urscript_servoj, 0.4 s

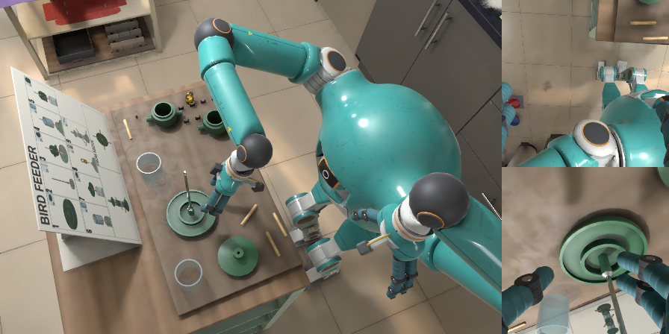R joints 138 49 -83 112 93 -93 34, 474 -40 91, 36 -14 -92, 50 86 7, 58, tips 0 -38 145, 12 37 147, -12 36 147. L joints 38 135 41 104 -28 115 -37, 262 264 314, 0 0 -100, 0 -100 0, 126, tips 0 75 145, 12 -74 147, -12 -74 147. Torso joints 380. Base. Camera 597 357 1019, -23 -41 -88, -93 37 7
servoj([2.4004, 0.8518, -1.4444, 1.9622, 1.6238, -1.6217, 0.5854]) # right
rq_move(139) # right
set_thumb([0.000, -0.038, 0.145]) # right
set_index([0.012, 0.037, 0.147]) # right
set_middle([-0.012, 0.036, 0.147]) # right
servoj([0.6696, 2.3568, 0.7096, 1.8111, -0.4911, 2.0048, -0.6472]) # left
rq_move(0) # left
set_thumb([0.000, 0.075, 0.145]) # left
set_index([0.012, -0.074, 0.147]) # left
set_middle([-0.012, -0.074, 0.147]) # left
set_torso([0.380])
set_base([0.000, 0.000, 0.0000])

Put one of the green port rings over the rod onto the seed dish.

servoj([2.4047, 1.0102, -1.4231, 1.9731, 1.9019, -1.6604, 1.1804]) # right
rq_move(81) # right
set_thumb([0.000, -0.052, 0.145]) # right
set_index([0.012, 0.051, 0.147]) # right
set_middle([-0.012, 0.051, 0.147]) # right
set_base([0.000, 0.000, -0.0001])
